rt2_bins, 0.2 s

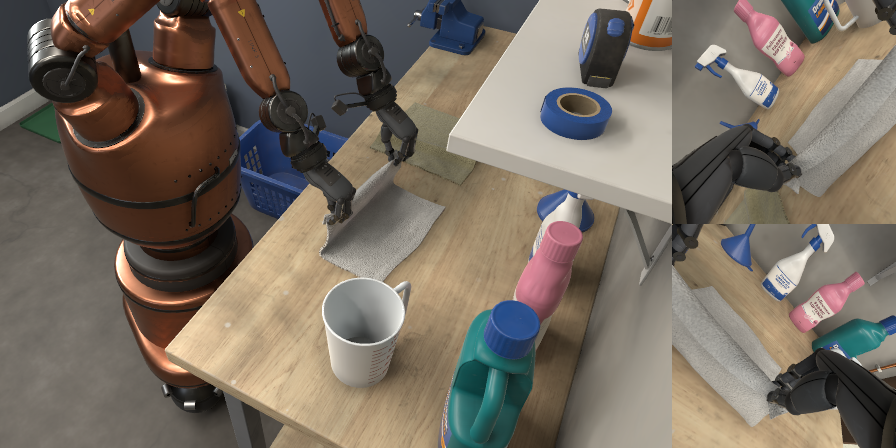R 548 -89 978, -1 1 -100, 99 -12 -1, 0, tips 12 32 105, 18 44 106, 4 42 105, -11 38 102. L 574 111 978, -1 0 -100, -99 12 1, 0, tips 14 -32 104, 19 -46 106, 3 -43 105, -11 -38 102. Camera 892 -740 1705, -33 62 -72, 88 48 1

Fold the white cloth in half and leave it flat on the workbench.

0 153 125 111 127 126 128 255 128 128 128 128 128 128 128 128 128 128 128 128 152 124 110 127 127 128 255 128 128 128 128 128 128 128 128 128 128 128 128
